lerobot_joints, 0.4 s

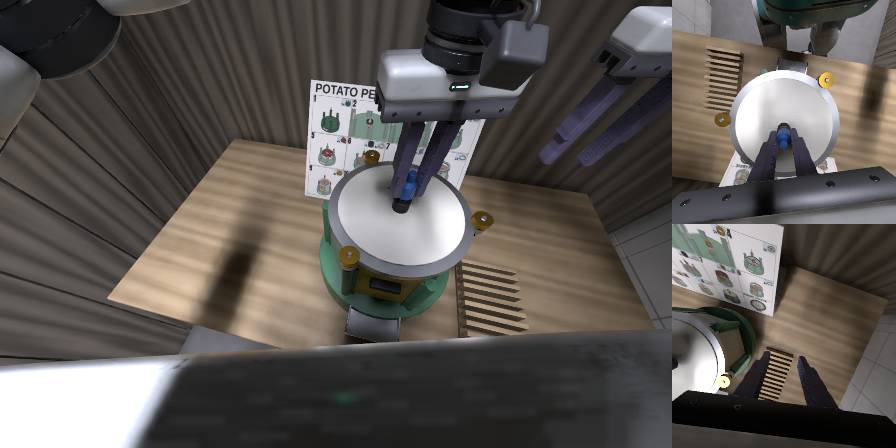R joints 105 69 -79 101 -79 113 -138, 408 -384 293, 0 0 -100, -12 -99 0, 50. L joints 112 -9 -87 76 111 -95 -93, 370 -123 276, 0 0 -100, -2 100 0, 23. Torso joints 326. Base. Head -3 56. Camera 141 -4 523, 56 -3 -83, -5 -100 0
{"right_j1.pos": 105.5, "right_j2.pos": 69.3, "right_j3.pos": -79.2, "right_j4.pos": 101.3, "right_j5.pos": -78.9, "right_j6.pos": 113.4, "right_j7.pos": -138.5, "right_grip.pos": 39, "left_j1.pos": 111.6, "left_j2.pos": -9.0, "left_j3.pos": -87.1, "left_j4.pos": 75.7, "left_j5.pos": 110.9, "left_j6.pos": -94.5, "left_j7.pos": -92.7, "left_grip.pos": 18, "t1.pos": 326.5, "forward.pos": 0.0, "left.pos": 0.0, "turn_left.pos": 0.0, "pan.pos": -3.0, "tilt.pos": 56.0}

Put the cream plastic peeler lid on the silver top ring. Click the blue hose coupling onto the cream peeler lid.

{"right_j1.pos": 105.4, "right_j2.pos": 69.3, "right_j3.pos": -79.2, "right_j4.pos": 101.3, "right_j5.pos": -78.9, "right_j6.pos": 113.5, "right_j7.pos": -138.5, "right_grip.pos": 39, "left_j1.pos": 111.2, "left_j2.pos": -8.9, "left_j3.pos": -87.4, "left_j4.pos": 76.1, "left_j5.pos": 110.6, "left_j6.pos": -94.2, "left_j7.pos": -92.6, "left_grip.pos": 0, "t1.pos": 326.3, "forward.pos": 0.0, "left.pos": 0.0, "turn_left.pos": 0.0, "pan.pos": -2.9, "tilt.pos": 55.9}
